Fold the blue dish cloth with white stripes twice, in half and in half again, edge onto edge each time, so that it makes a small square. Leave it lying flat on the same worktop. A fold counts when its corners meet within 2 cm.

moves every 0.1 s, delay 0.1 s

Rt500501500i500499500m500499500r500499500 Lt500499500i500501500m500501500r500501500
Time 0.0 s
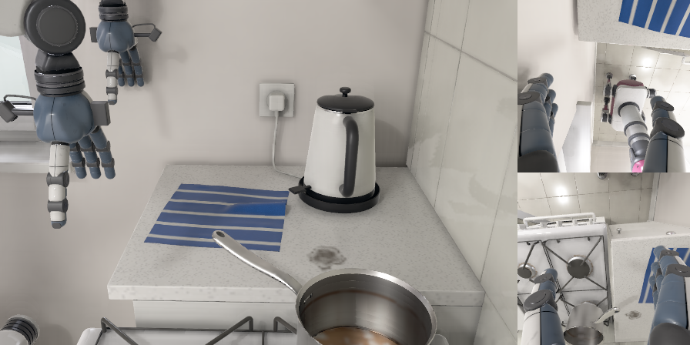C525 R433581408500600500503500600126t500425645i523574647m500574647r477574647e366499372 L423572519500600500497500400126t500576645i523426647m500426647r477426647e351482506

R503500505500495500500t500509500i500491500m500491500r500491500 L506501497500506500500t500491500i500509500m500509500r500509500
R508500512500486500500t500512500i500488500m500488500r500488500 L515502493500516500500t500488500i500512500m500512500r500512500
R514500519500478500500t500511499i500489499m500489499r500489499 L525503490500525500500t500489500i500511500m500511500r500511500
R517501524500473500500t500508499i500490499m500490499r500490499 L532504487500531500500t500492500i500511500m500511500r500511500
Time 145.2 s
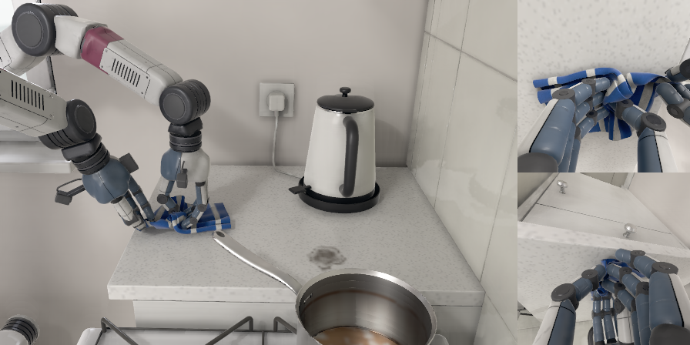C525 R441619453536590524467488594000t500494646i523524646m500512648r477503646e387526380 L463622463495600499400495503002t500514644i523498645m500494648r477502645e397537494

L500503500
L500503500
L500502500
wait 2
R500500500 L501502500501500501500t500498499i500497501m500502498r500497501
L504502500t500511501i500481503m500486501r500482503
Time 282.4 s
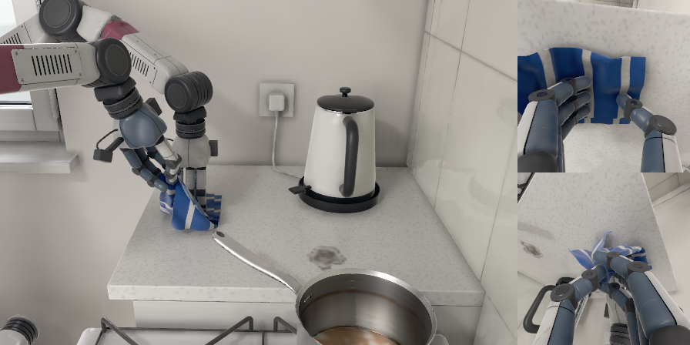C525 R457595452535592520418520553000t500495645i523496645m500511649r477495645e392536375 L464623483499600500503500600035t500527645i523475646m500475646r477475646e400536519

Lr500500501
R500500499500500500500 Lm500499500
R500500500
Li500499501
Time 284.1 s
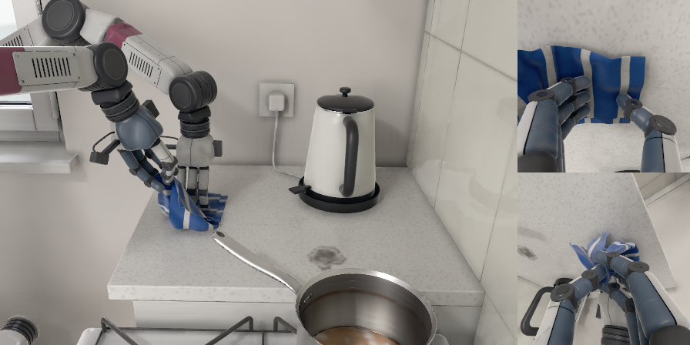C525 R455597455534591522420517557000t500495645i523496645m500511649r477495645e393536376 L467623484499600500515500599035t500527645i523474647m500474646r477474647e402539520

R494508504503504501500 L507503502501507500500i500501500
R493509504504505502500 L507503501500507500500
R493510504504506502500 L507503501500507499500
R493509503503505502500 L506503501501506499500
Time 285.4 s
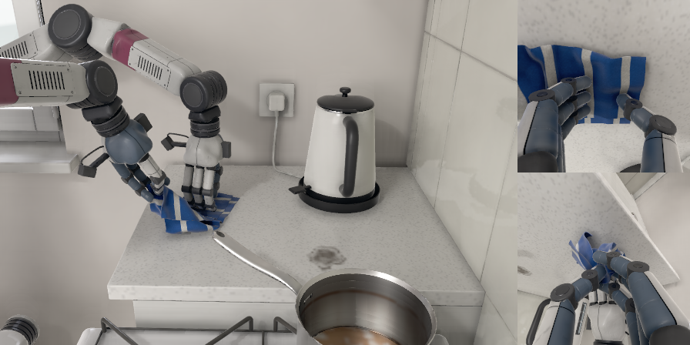C525 R449604459534590526427508568000t500495645i523496645m500511649r477495645e393536375 L472623484499600500532500595035t500527645i523475646m500475646r477475647e404543519

R496507504502503500500 L506503502500505500500
R495507504502504501500 L507503502500506500500
R495507504503504501500 L507503502501507500500i500499501
R496508503504504501500 L507503502501507500500
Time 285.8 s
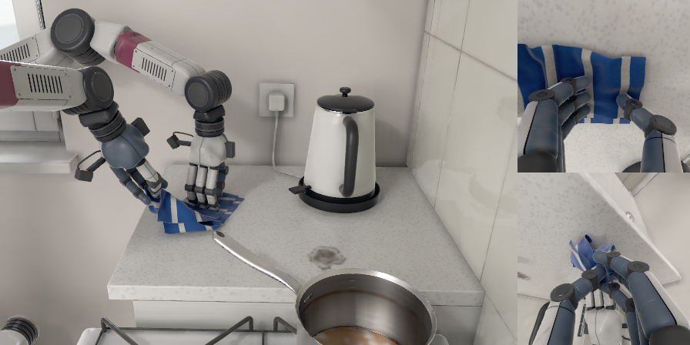C525 R448607460535590527430505572000t500495645i523496645m500511649r477495645e393536375 L474623485499600500540500592035t500527645i523475647m500475646r477475647e405545518

R496508502504504501500 L507503501501507500500
R496508501503504502500 L507503501501507500500r500500499
R495509500503505502500 L507503501500507500500
R495509499504506502500 L507503501500508500500i500501500
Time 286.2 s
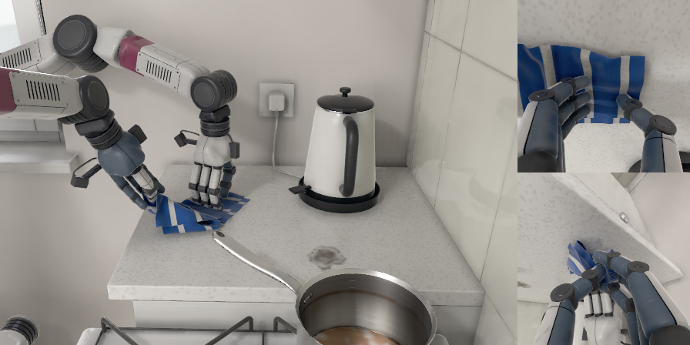C525 R446609461535589530434501575000t500495645i523496645m500511649r477495645e393536375 L476623485499600501548499588035t500527645i523474647m500475646r477475647e406548517

R496508499504506502500 L507503501501507499500
R497508499504505502500 L507503500501506499500
R498506499503504502500 L505503500500505499500
R498504500502503502500 L503503500500504500500
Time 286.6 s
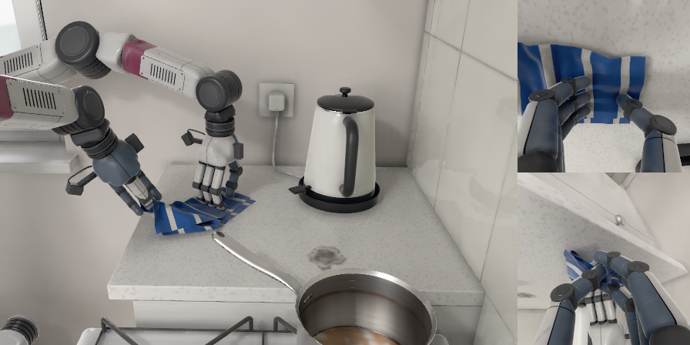C525 R444613461535588532441494581000t500495645i523496645m500511649r477495645e393537373 L479623485499600501557499582035t500527645i523474647m500475646r477475646e407551515

R499502500 Lr500500501
hold
hold
hold
R500502498501502501500
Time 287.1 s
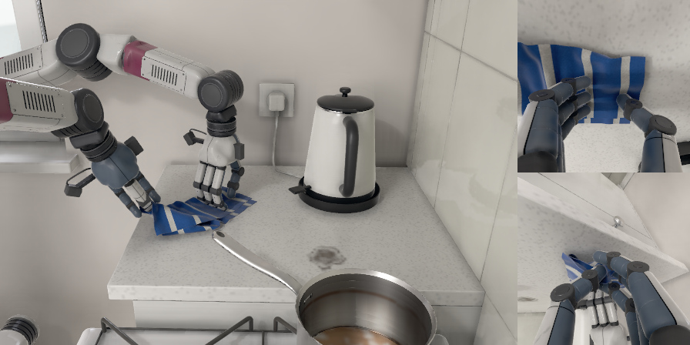C525 R443614461535588532443492582000t500495645i523496645m500511649r477495645e393537373 L480623485499600501559500580035t500527645i523475647m500475646r477475647e408552515

R499504497502504502500
R499506495504505503500
R499506494504506504500
R499506494504506505500 L501503500
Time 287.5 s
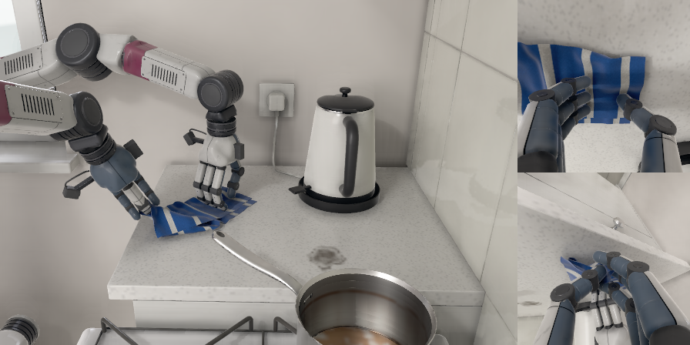C525 R443615460534588533446490584000t500495645i523496645m500511649r477495645e393538371 L480623485499600501559500580035t500527645i523475647m500475646r477475647e408552515

R499506495504505505500
R499506494505505505500
R499505493505505505500
R499505493505505505500
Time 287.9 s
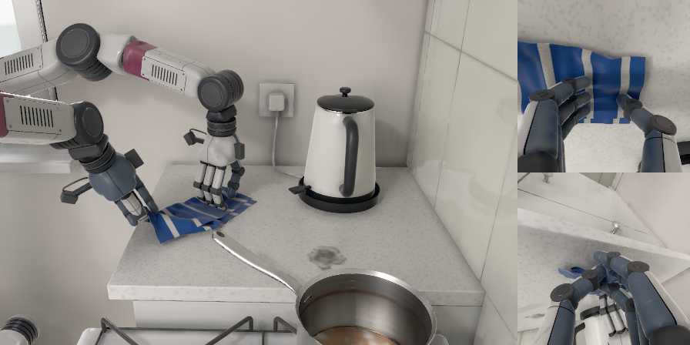C525 R442618457531588536456479587000t500495645i523496645m500511649r477495645e393540368 L480623485499600501559500580035t500527645i523475647m500475646r477475647e408552515

R500504494504505505500
R500504495503504504500
R500503497502503503500
hold
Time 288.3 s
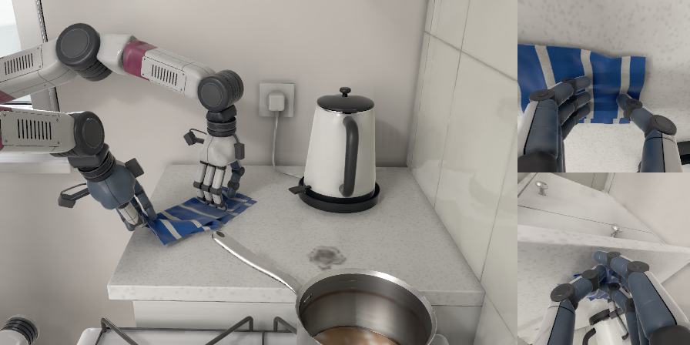C525 R442619455528587540463471588000t500495645i523496645m500512649r477495645e392543364 L480623485499600501559500580035t500527645i523475647m500475646r477475647e408552515

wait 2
R500500500
R500499500t500506496i500503500m500490495r500503500
R499499501t500495499i500513502m500499497r500513502
Rt500485500i500522502m500507497r500522502 Lr500499500
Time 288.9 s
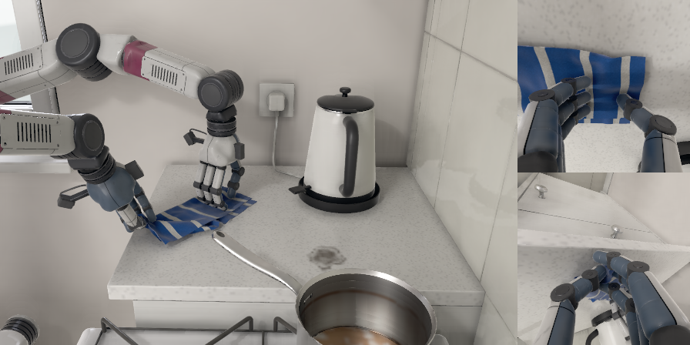C525 R441620454527587540465470589000t500495645i523496645m500512649r477495645e392543363 L480623485499600501559500580035t500527645i523475647m500475646r477475647e408552515

R500500501t500482501i500518501m500510498r500523502
R501500500t500484501i500516501m500511500
Rt500491500m500506500
Rt500496500
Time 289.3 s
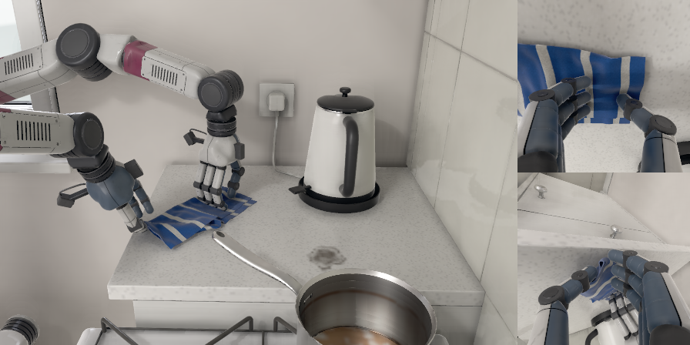C525 R441619455527587540465470589023t500480645i523517646m500520646r477518647e392543364 L480623485499600501559500580035t500527645i523475647m500475646r477474647e408552515

Rt500499500i500502500
Li500500499
hold
R500500499
R498498496
R495495493 Li500500501m500499500
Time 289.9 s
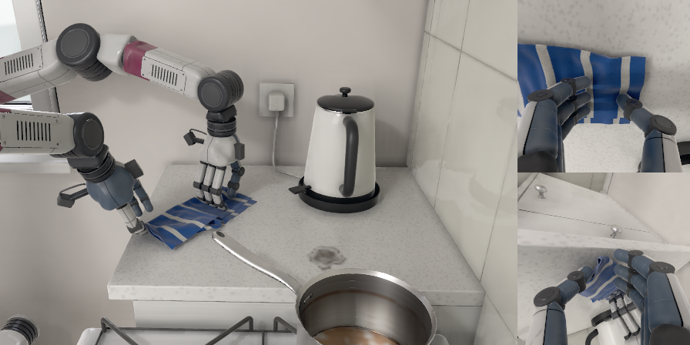C525 R441619454527587540465470589029t500476645i523522647m500522646r477522647e392543363 L480623485499600501559500580034t500527645i523475646m500475646r477474646e408552515

R494493491
R495492490 Li500500501r500501500
R497491491500498500500 Lr500501500
R500490493499495498500 Lr500501500
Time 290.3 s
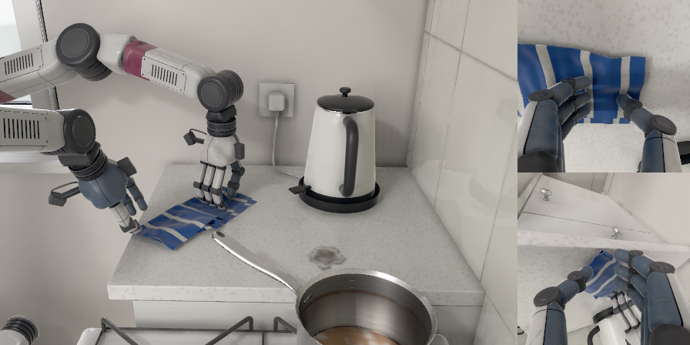C525 R439616451527587540465470589029t500476645i523522647m500522646r477522647e389541360 L480623486499600501559499580035t500527645i523474646m500474646r477474646e408552515

R503489495495489494500 Lr500500501
R506488496490481490500 Lr500500501
R508488496487475488500 Lr500500501
R509490497486472487500 Lr500500499
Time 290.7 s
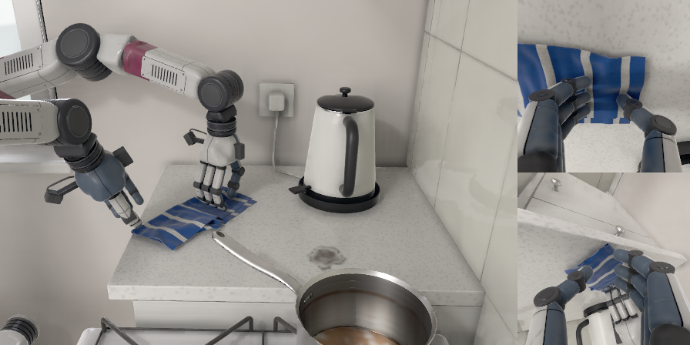C525 R439612448528588539453477585029t500476645i523522647m500522646r477522647e388540358 L480623485499600501559500580035t500527645i523475646m500474646r477475647e408552515

R511494499487471487500 Lr500500499
R513498500487471488500
R518499501486470489500
R523500501485469488500
